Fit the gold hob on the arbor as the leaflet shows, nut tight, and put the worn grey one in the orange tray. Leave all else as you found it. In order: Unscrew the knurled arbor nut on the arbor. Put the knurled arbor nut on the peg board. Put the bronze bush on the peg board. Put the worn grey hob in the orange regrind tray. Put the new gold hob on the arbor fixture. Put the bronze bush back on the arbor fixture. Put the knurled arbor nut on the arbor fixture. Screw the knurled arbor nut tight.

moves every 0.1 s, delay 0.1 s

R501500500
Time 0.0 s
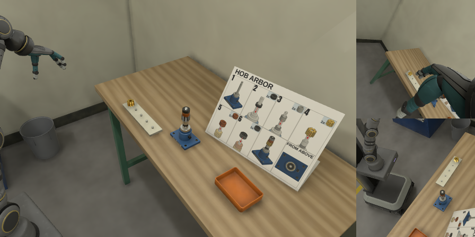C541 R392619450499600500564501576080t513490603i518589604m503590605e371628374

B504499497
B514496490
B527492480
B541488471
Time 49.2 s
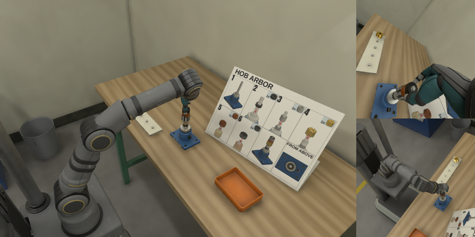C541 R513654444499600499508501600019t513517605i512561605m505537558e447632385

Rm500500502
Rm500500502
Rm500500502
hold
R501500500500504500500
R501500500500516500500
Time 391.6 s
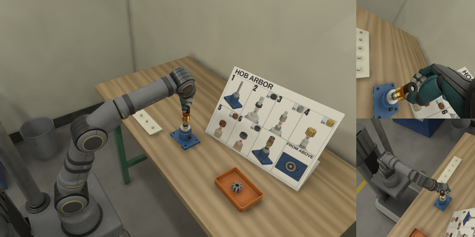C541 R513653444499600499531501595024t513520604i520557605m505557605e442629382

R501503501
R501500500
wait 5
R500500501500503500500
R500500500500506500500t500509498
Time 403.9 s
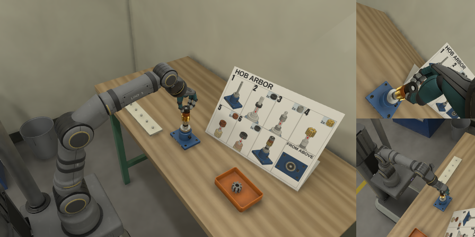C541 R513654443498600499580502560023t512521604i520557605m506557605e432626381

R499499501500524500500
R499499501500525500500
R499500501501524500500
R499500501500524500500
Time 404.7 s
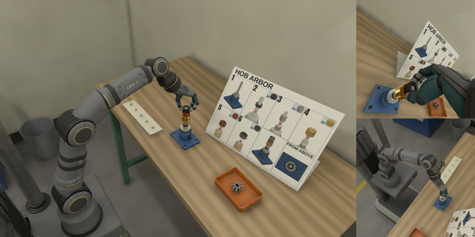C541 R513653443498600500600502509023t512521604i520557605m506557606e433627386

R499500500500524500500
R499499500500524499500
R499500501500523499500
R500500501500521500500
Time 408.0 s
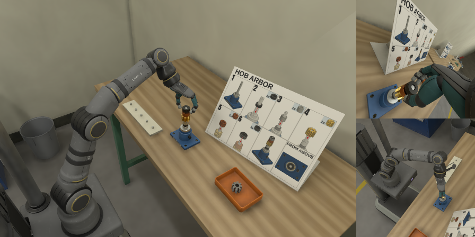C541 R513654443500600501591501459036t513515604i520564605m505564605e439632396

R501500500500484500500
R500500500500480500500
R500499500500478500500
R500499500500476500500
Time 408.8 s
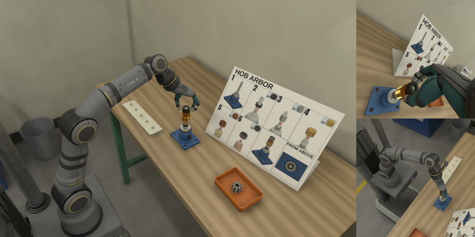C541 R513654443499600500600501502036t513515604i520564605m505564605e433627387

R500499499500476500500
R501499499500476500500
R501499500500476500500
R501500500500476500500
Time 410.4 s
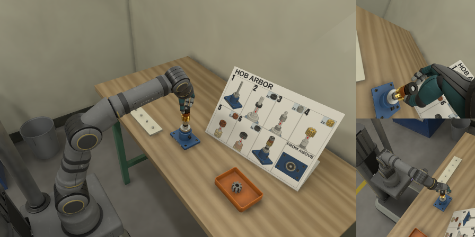C541 R513653444499600499542501591036t513515604i520564605m505564605e439628382

R501500499500488500500
hold
hold
hold
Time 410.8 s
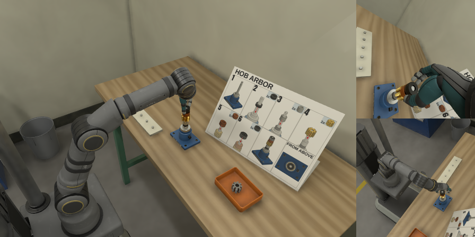C541 R513653444499600499527501596036t513515604i520564605m505564605e442629383

Rt500503500i500496500m500496500
Rt500505500i500494500m500495500
Rm500495500
Rt500504500i499494500m500494500
Rt500504500i500494500m500494500
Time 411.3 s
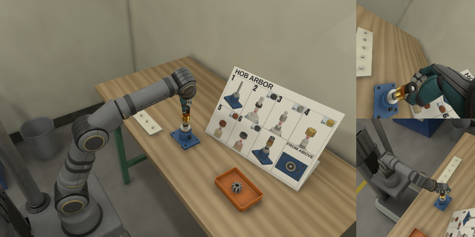C541 R513653443499600499526501596028t513519604i520559605m505560606e443629383

Rt500499500i500499500m500497500
Rt500503499i500498499m500498499
Rt500508498i499497498m500497498
Ri499496499
Rt500508498i499495499m500496498
Rt500508499
hold
Rm500496499
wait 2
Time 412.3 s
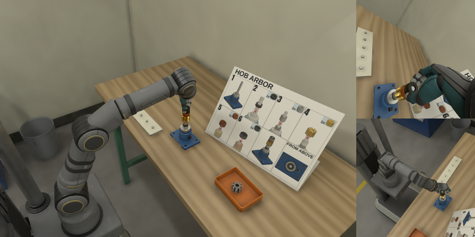C541 R513654444499600499526501596024t513520604i520556605m505557605e443629383

R500500500500503500500
R500500500500506500500
R500500500500511500500
R501500500501516500500
R501500500501520500500
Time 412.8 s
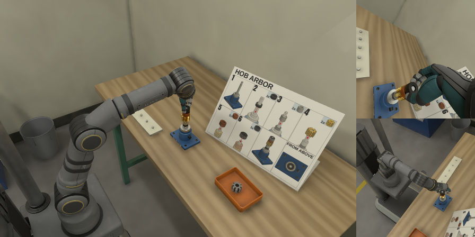C541 R513654444499600499534502594023t512520604i520556605m505557605e441629382

R501500499500522500500
R501500499500523500500
R501499499500524500500
R500499499500524500500t503508498i499496499
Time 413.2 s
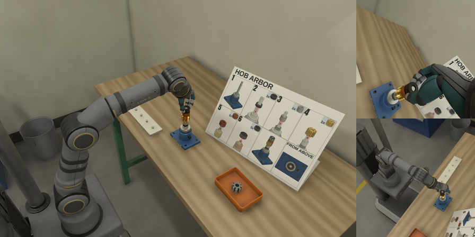C541 R513654444499600499557501582023t512520604i520556605m505557605e436627382

R500500500500524500500
R500500500500524500500
R500500500500524500500
R500499500500524500500
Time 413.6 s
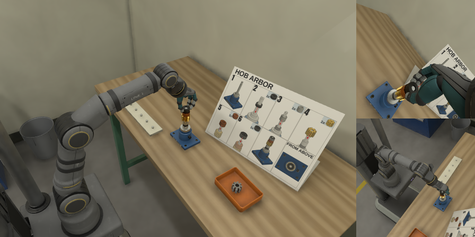C541 R513654443498600500577501563023t513521604i520556605m505558605e432626381

R500499500500524500500
R500500499500524500500
R500500499500524500500
R500500499500524500500
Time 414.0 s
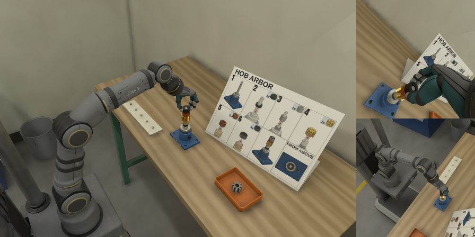C541 R513654443498600500592501539023t513521604i520556605m505558605e431626382

R500500500500524500500
R500500500500524500500
R500499500500524500500
R500499500500524500500
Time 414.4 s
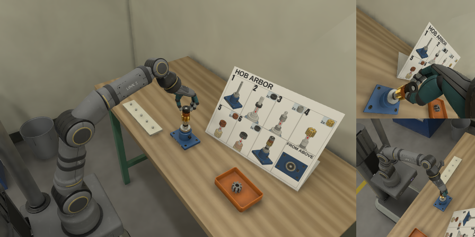C541 R513654443499600501599501512023t513521604i520557605m505558605e432626385

R500499500500524500500
R500499500500524500500
R500499500500524500500
R500499500500523500500t500507499m500495498
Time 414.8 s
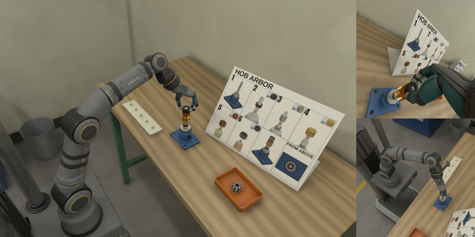C541 R513654443499600501599501484023t513521604i520557605m505558605e434628389

R500499500500520500500
R500500500500516500500
R500500500499512500500
R500500500500508500500
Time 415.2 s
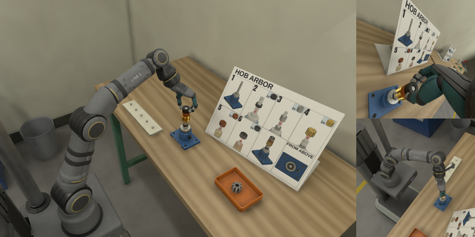C541 R513654443500600502593501462024t512521604i520557605m506558605e438631395

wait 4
Rt501503499i500498499m500497499
Rt501500500i500499500m500499500
Rt500499500i500501500m500501500
Rt500498500i500502500m500502500
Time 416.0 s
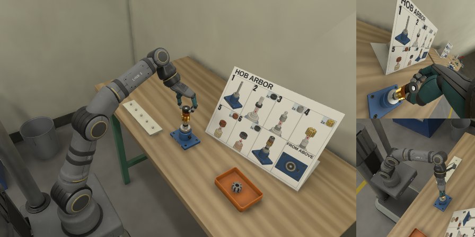C541 R513654443500600502591501458026t512520604i520558606m506559606e439632396

Rt500498500i500502500m500502500
Rt500497500i500503500m500503500
R500499499t500496500i500505500m500504500
hold
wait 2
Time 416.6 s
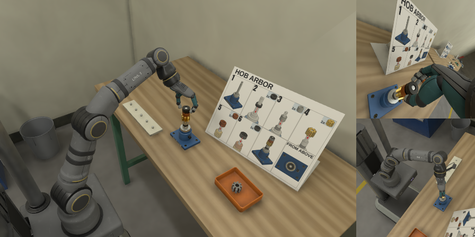C541 R513653443500600502591501458036t512516604i520564605m506564606e439632396

R501500499500498500500t501499500
R500500499500495500500
R500500500500491500500
R500500500500486500500
R501500500500482500500
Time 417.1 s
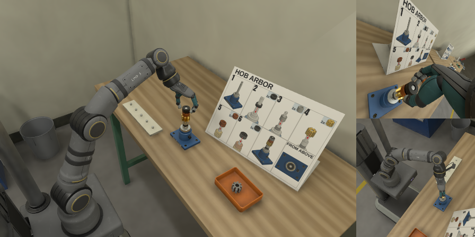C541 R513654443500600501592501462036t513515604i520564605m506564606e438631395

R501499499500479500500
R501499499500477500500
R500500499500476500500
R500500499500476500500
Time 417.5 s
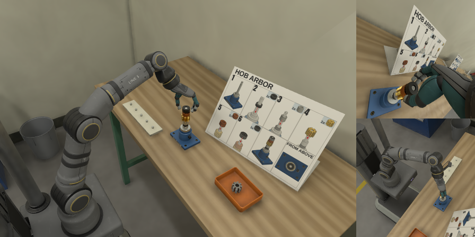C541 R513654443499600501599501484037t513515604i520564605m506564606e435629390

R500500499500476500500
R501500500500477500500
R501499500500476500500
R501499500500476500500
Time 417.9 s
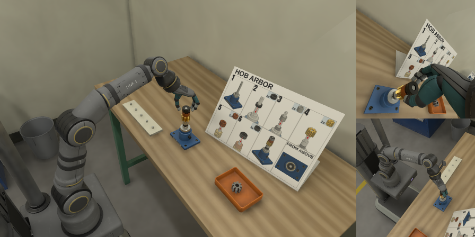C541 R513654443499600500599501512037t513515604i520564605m506564606e432627385

R501499499500476500500
R501500499500476500500
R501500500500476501500
R501500500500476501500
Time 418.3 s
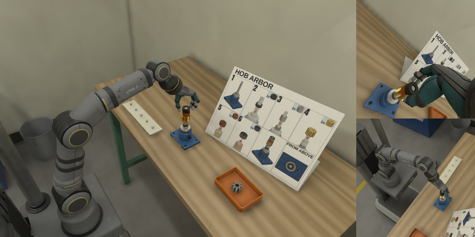C541 R513654443499600500592501539037t513515604i520564605m506564606e431626382

R500499500501477500500
R500500500501476500500
R500500500500476500500
R501500500500476500500
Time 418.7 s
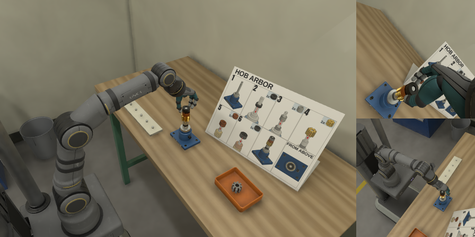C541 R513654444499600500578501563037t513515604i520564605m506564606e432626381

R501500500500476500500
R501499499500476500500
R501500499500476501500
R501500499500477501500
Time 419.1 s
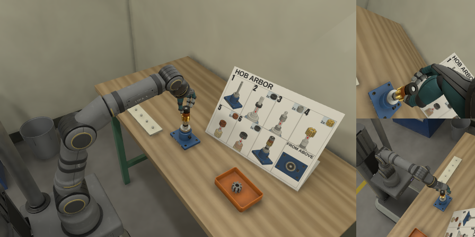C541 R513654444499600499557501582037t513515604i520564605m506564606e435627381

R501501500500479500500
R501500500500482500500
R501500500500485500500
R501500499500490500500
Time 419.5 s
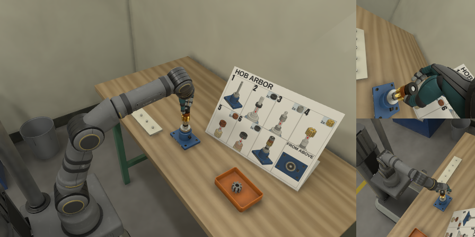C541 R513654444499600499535501594037t513515604i520564605m506564606e440629382

hold
R500500500500498500500
hold
Rt500505500i500495500m500494500
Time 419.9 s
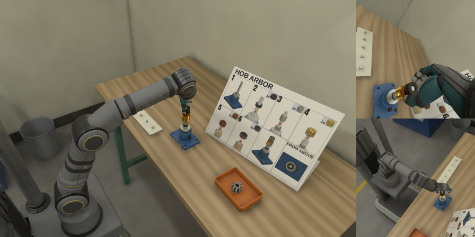C541 R513654444500600499526501597037t513515604i520564605m506564606e443629383

hold
Ri500495500m500494500
Rt500499500i500494500m500494500
Ri500494500m500494500
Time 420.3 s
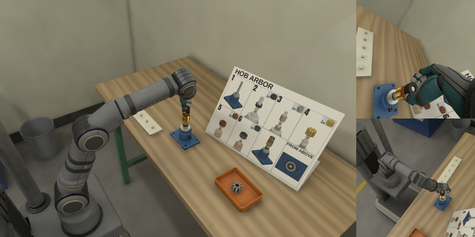C541 R513654444499600499526501597028t513518604i520559605m506558606e443630383

Ri500494500m500496500
Rt500502500i499499500m500498499
Rt500507499i499498499m500497498
Rt501509499i499496499m499495498
Ri499496498
Ri499495498m500494498
Rt500508499
Rt500505499i500496499m500496498
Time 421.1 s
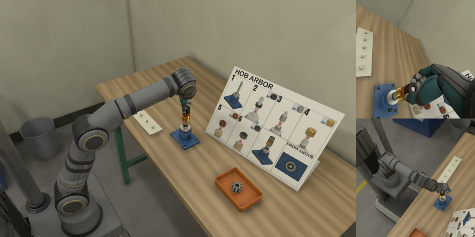C541 R513654444499600499526501597024t513518604i520555605m506556606e443630383

Rm500496499
Rt499505499
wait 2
R500499499500503500500
R500499499500507500500
R500500499500512500500
R500500499500516500500
R500500499500520500500t501507499m499495498
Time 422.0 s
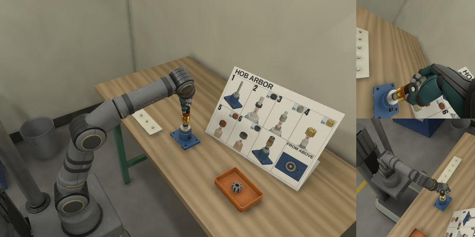C541 R513654444499600499534501594024t512518604i520555605m506556606e441629383

R501500499500522500500m499494498
R501499499500524500500t502508499
R501499498500524500500
R500499499500524500500
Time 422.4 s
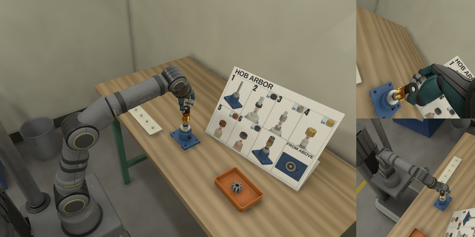C541 R513654444499600499557502582023t512519604i520555605m505556606e436627382

R500499499501524500500i499495499
R500499499501525500500
R500499499500525500500
R500499499500524500500
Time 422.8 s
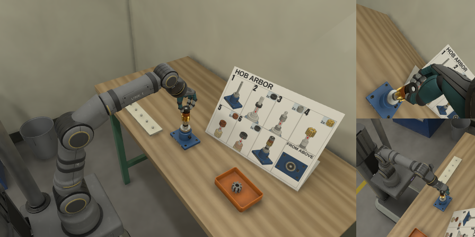C541 R513654444498600500577501563023t512519604i520555605m505556606e432626381

R500499499500524500500
R500499499500524500500
R500500499500524500500
R500500499500524500500
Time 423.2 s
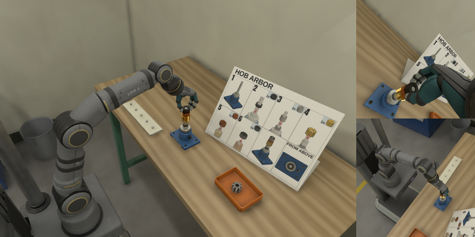C541 R514654444498600500592501540023t512519604i520555605m505556606e431626382

R500500499500525500500
R499499499500525500500
R499499499500525500500
R498499499499524500500
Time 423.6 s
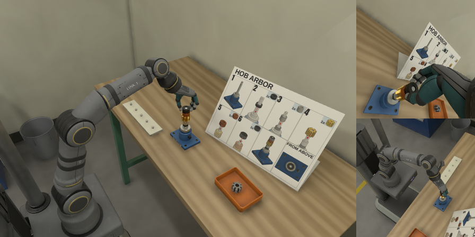C541 R514654443499600501599501512023t513520604i520555605m505556606e432626385

R498499499499524500500
R499499499500524500500
R499499499500524500500
R499500500500523500500
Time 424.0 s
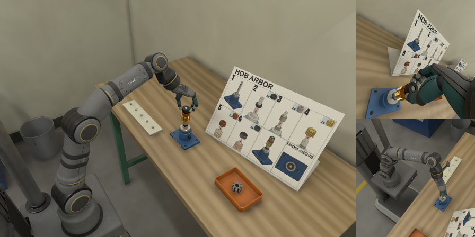C541 R514654443499600501599501485023t513520605i521556606m505557606e434628389

R499500500500521500500
R499500500500517500500
R499499500500513500500
hold
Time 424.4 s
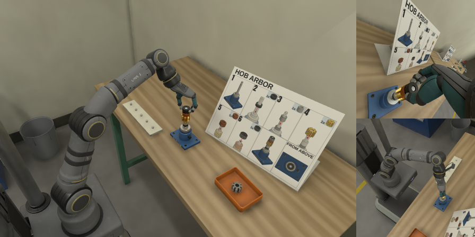C541 R514654443500600501593501462023t513520605i521556606m505557606e438631395

R499500500500504501500
hold
hold
hold
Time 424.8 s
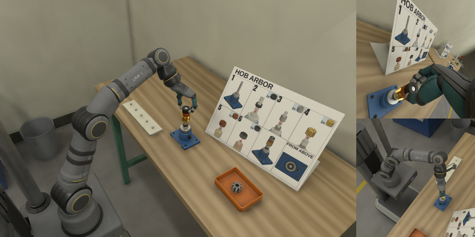C541 R514654443499600501590501457023t513520605i521555606m505557606e439632397

R500499499500500500500
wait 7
Rt500505499i499497499m500495498
Rt500501500i500499500m500499500
Rt500499500i500501500m500501500
Rt500499500i500501500m500502500
Rt500498500i500502500m500502500
Rt500497500i500502500m500502500
Rt500494500i500508500m500507500
R501500500t500497500i500507500m500506499
Ri499505500m500504499
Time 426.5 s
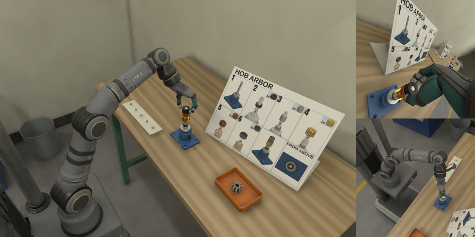C541 R513654443499600501590501457032t513515605i521560606m505561606e439632397

hold
R500500499500499500500
R500500499500496500500
R499500499500493500500t500501500
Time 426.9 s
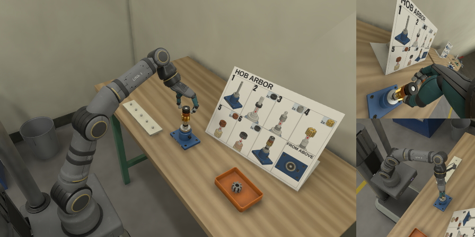C541 R514654443499600501591501458038t513514605i520564606m505565605e439632397

R499500500500488500500
R499500500500484500500
R500500500500480500500
R500499499500478500500
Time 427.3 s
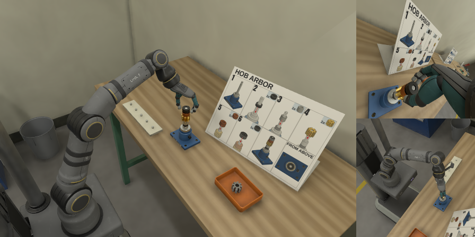C541 R513654443499600501596501471037t513515605i520564606m505565605e437630394

R501500499500476500500
R501500499500476500500
R501500500500476500500
R500499500500476501500
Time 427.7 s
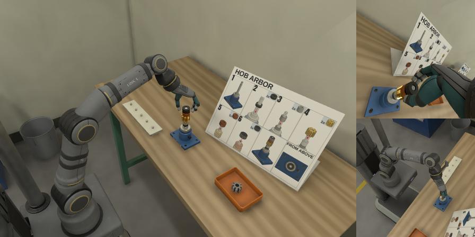C541 R513654443499600500600501498037t513515605i520564606m505565605e434628388

R500499500501476501500
R500499499501476500500
R501500499501476500500
R501499499500476500500
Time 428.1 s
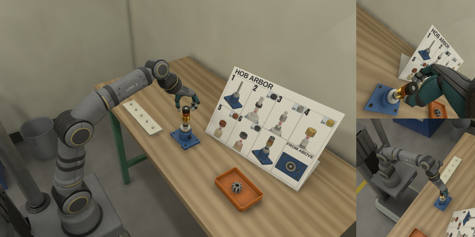C541 R513654443499600500597501526037t513515605i520564606m505565605e432626384

R501500500500476500500
R501499500500476500500
R501499499500476500500
R501498499500476500500
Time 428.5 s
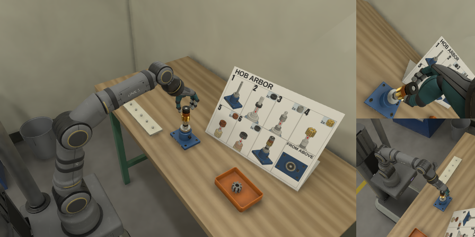C541 R513654443499600500585501552037t513515605i520564606m505565605e431626382

R501499499500476500500
R500500500500476500500
R500500500500476500500
R500500500500476501500
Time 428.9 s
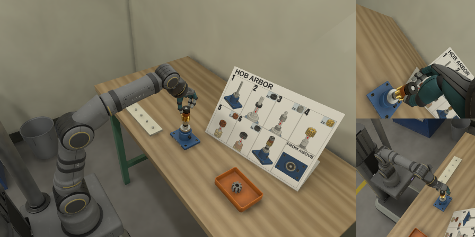C541 R513654443499600499568501574037t513515605i520564606m505565605e433626381

R500500500500476501500
R501500499500477501500
R501500499501478500500
R501500499501480500500
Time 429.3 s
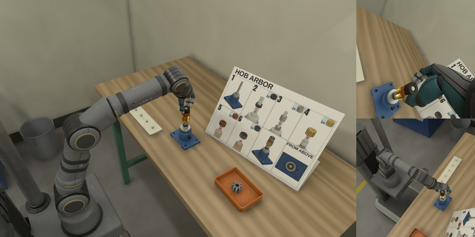C541 R513654443499600499545502589037t513515605i520564606m505565605e437627382

R501501499500484500500
R501500499500488500500
hold
hold
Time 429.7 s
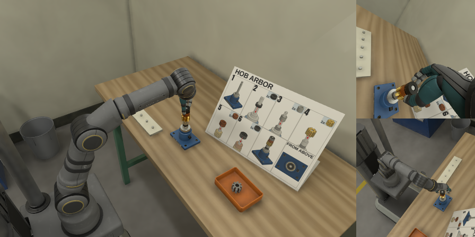C541 R513654443499600499528501596037t513515605i520564606m505565605e442629383

hold
Rt500504500i500495500m500496500
R501500500t500506500i500494500m500495500
Ri500494500m500495500
Rt500505500i500493500m500495500
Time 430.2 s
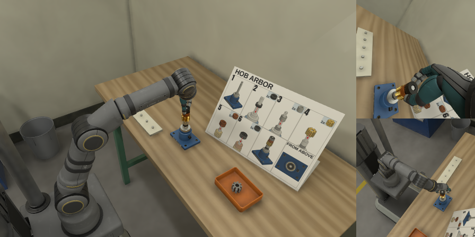C541 R513654443499600499526501596031t513517605i520561606m505562605e442629383

Rt500505500i500493500m500495500
Rt500500499i500499500m500495500
Rt500503499i500496499m500499499
Rt501508498i499494498m500498498
Rt501509498
Rt501507499i499495499
